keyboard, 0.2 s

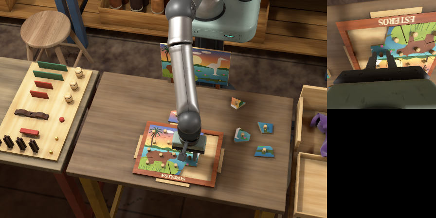R 21 1446 816, 0 100 0, -98 0 21, 28. Base. Camera 1480, -4 81 58, 100 5 0

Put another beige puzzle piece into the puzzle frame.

> d2 r14 q1
